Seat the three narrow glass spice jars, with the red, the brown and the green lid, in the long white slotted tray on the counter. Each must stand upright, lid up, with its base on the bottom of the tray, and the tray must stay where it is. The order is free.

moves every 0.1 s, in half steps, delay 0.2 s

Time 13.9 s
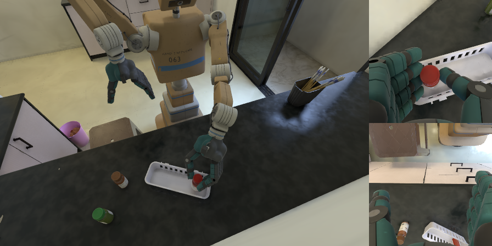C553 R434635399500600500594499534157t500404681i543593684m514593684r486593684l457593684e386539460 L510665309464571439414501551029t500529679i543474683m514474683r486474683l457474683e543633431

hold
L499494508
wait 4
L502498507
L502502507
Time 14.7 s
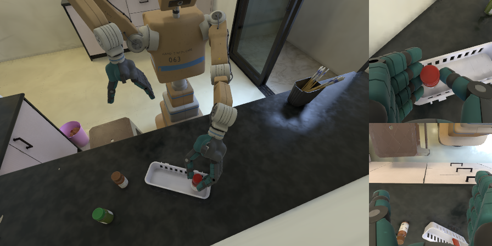C553 R434635399500600500594499534157t500404681i543593684m514593684r486593684l457593684e386539460 L510665309464571439414501551029t500529679i543474683m514474683r486474683l457474683e543633431

L500504506
L499502508
L502496507
L502494507
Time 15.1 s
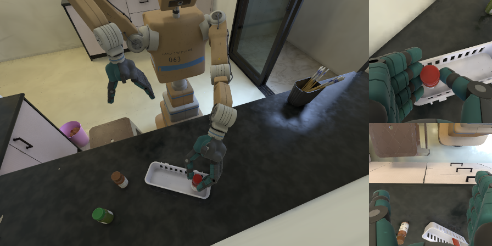C553 R434635399500600500594499534157t500404681i543593684m514593684r486593684l457593684e386539460 L510666309464571439414501551029t500529679i543474683m514474683r486474683l457474683e543634431

hold
hold
hold
hold
Rt500503500i500496500m500496500r500496500l500496500 Lt500484495i500507498m500508497r500508497l500507498
